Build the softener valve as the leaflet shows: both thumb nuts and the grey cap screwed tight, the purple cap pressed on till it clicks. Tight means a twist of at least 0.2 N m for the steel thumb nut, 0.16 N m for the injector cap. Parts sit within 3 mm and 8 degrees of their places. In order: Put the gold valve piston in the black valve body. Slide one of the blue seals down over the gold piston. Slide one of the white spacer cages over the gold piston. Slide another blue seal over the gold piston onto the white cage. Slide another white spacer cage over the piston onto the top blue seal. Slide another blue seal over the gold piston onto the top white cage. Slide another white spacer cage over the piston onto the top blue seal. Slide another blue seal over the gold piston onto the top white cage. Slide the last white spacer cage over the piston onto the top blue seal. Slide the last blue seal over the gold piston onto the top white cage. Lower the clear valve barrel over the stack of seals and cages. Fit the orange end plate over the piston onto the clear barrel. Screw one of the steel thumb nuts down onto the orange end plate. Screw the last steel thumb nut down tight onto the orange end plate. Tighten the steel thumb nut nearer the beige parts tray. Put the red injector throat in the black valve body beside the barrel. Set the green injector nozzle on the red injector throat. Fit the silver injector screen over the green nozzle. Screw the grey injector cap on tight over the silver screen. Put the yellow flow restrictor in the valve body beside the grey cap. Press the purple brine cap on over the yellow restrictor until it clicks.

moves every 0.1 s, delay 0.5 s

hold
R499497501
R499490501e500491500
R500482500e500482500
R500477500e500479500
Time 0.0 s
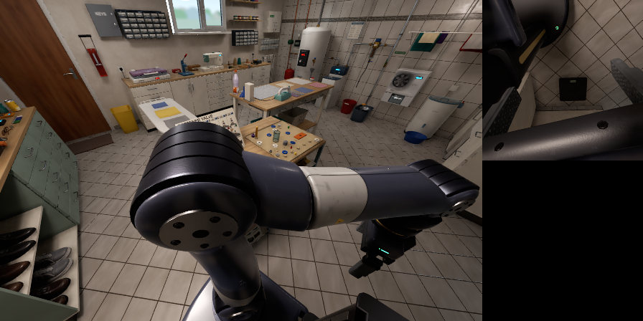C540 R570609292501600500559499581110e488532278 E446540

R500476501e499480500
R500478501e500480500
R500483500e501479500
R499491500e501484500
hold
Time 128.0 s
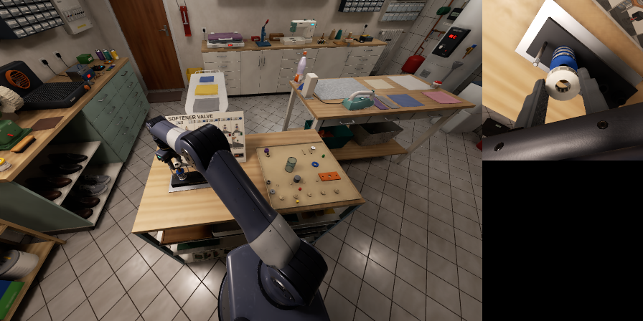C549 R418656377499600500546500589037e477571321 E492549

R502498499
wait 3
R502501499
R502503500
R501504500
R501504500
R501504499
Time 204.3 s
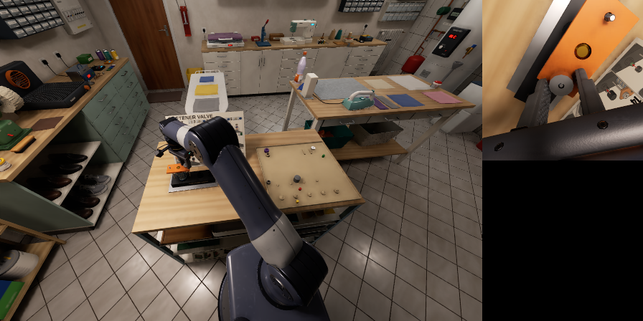C549 R429659379500600499415500552026e482567321 E492549

R500499500500554500500
R500499500500556500500
R500499500500557500500
R500499500501557500500
R500499501501556500500
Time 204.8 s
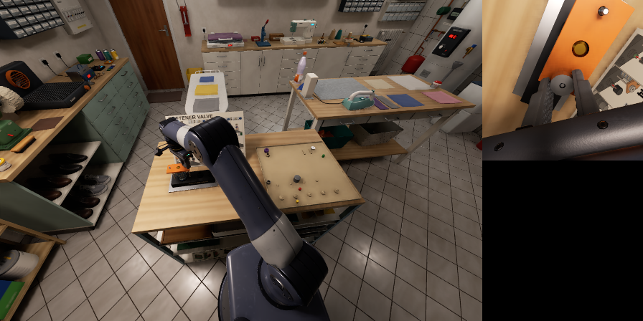C549 R429659379500600500435500576025e482566321 E492549

R500499501500557500500
R500499501501556500500
R500499501501556500500
R500499501501556500500
R500499501501557500500
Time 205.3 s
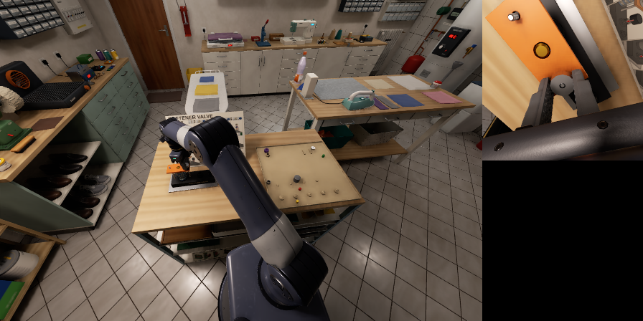C549 R429659379500600500535500594025e482566321 E492549

R500499501501557500500
R500499501501556499500
R500499501500557499500
R501499501500556500500
R501499501501557500500
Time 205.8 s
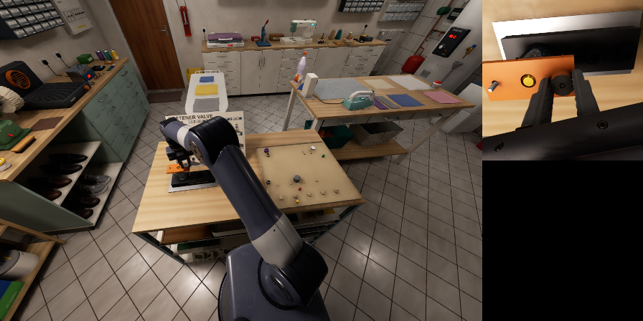C549 R429659378499600500599501514025e482566321 E492549

R501499501501557499500
R501499501500557499500
R501499501500556500500
R501499501500557500500
R501499501500555500500
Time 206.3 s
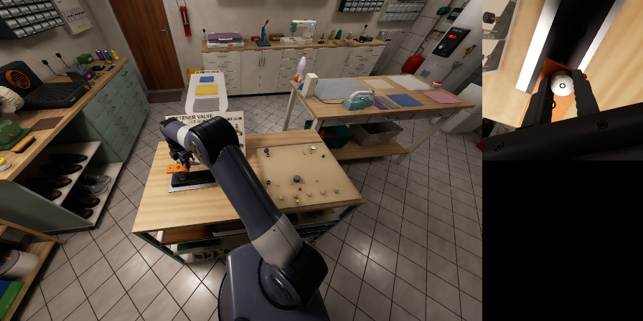C549 R429659378499600500560500420025e482566321 E492549

R501499500500538500500
R501499500500515500500
hold
hold
R501499500500500500514
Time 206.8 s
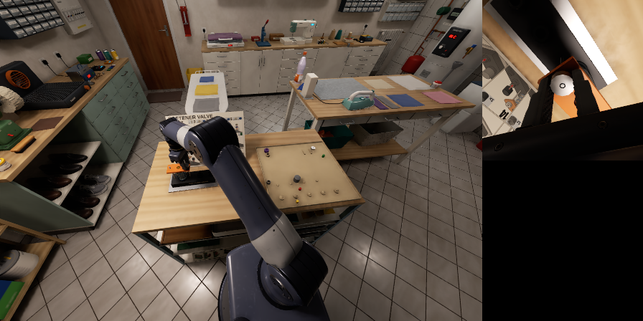C549 R429659379499600500460499408025e482566321 E492549

R501499500500500500511
R501499500
hold
R501495499
R502485499
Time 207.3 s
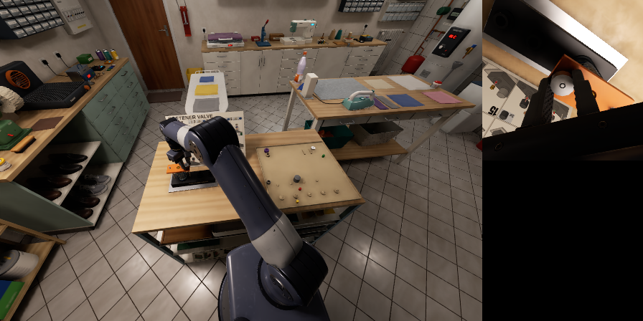C549 R429659379499600500448499414031e482566321 E492549

R507476501501499500500
R519473505501497500500
R533476509500491501500
R547484514500482502500
R557493518501474503500
